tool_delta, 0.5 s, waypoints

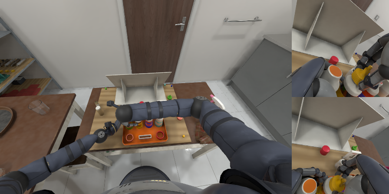R -47 558 315, -1 100 1, 50 0 87, 27, tips 13 24 124, 24 66 125, 6 65 125, -10 43 56, -22 42 51. L -65 614 323, 93 36 11, 12 0 -99, 34, tips 15 -12 124, 21 -63 126, 4 -61 125, -13 -54 121, -27 -59 109. Base. Camera 701, 0 77 64, 100 0 0

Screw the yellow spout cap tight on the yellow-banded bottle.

R500502500499499533503t500498500i500502500m500502500r500499500l500500500 L501501502499501500485t498470494i499520492m501511494r500502499l500500500 B500500500
